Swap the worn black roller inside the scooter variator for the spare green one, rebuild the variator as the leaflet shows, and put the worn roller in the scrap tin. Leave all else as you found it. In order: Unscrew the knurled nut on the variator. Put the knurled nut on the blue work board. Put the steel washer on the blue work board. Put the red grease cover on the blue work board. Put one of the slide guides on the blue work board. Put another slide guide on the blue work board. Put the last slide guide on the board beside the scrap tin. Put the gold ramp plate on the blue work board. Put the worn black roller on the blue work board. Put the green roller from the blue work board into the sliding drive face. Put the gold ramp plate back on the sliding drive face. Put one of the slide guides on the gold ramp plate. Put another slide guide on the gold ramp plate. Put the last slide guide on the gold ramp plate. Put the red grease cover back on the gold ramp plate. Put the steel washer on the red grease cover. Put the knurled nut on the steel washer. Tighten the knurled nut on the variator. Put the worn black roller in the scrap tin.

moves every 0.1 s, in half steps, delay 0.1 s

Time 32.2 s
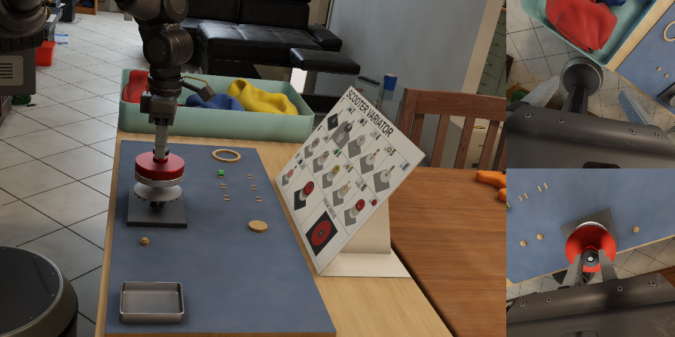C524 R469622532500600501511501401029e424527497 L421580659500600500552500415110e364495694

hold
hold
hold
hold
R500498500
hold
R500496500
hold
R500500500
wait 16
R500500500500500500519
hold
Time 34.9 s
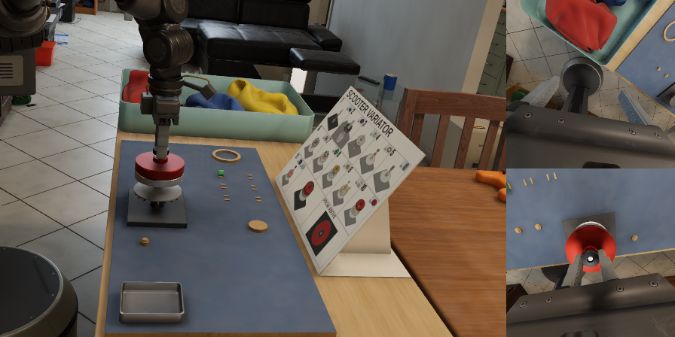C524 R469622532500600501523501403029e424527497 L421580659500600500552500415110e364495694

hold
hold
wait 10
R500498500500500500495
hold
hold
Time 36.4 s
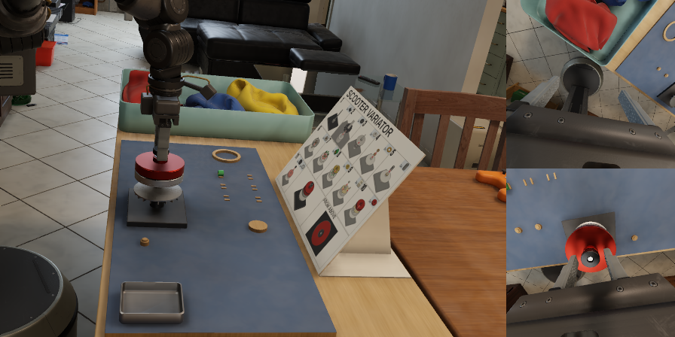C524 R469622532500600501523501403048e424527497 L421580659500600500552500415110e364495694

R500500500500500500495
hold
R498500500500500500495
hold
R500500500500500500495
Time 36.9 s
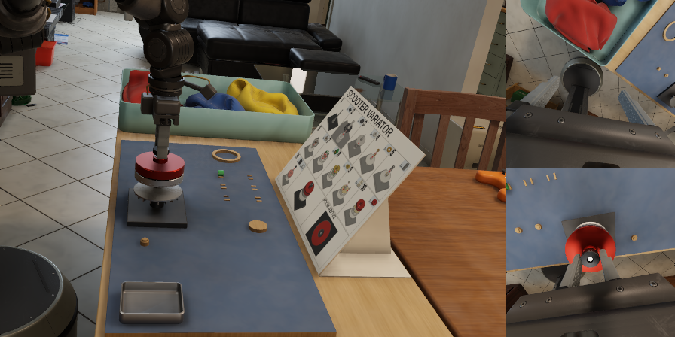C524 R469622532500600501523501403033e424527497 L421580659500600500552500415110e364495694

hold
R500500500500500500495
hold
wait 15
R500500500500496500500
R500500500500484500500
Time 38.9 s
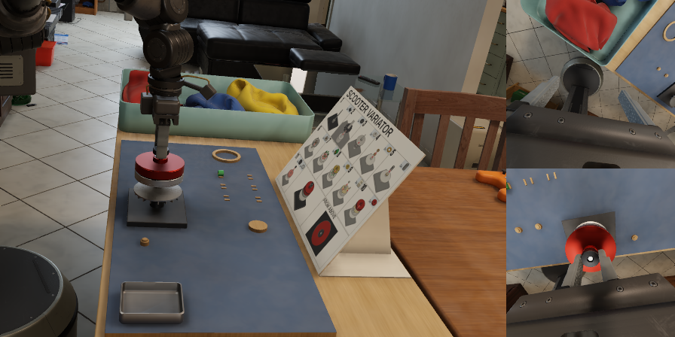C524 R469622532500600501524501403029e424527497 L421580659500600500552500415110e364495694

R500500500500472500500
R500500500500468500500
R500500500500470500500
R500500500500470498500
R500500500500468498500
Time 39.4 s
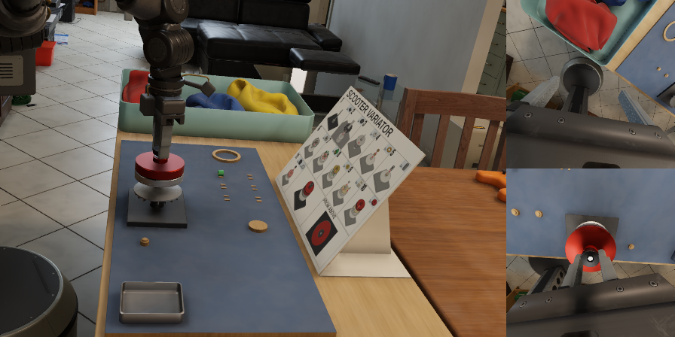C524 R469622532500600501547501412029e424526498 L421580659500600500552500415110e364495694

R500500500500468500500
R500500500500470500500
R500500502500470500500
R500500502500468500500
R500500502500468500500
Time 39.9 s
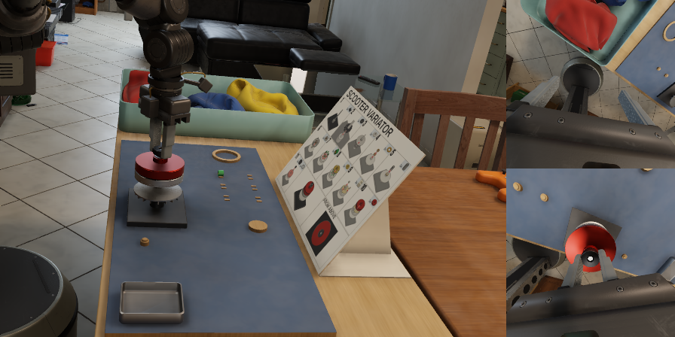C524 R469622531500600501571501429029e423526498 L421580659500600500552500415110e364495694

R500498500500470500500
R500498500500470498500
R500498500500470498500
R500498500500470500500
R500498500500470500500
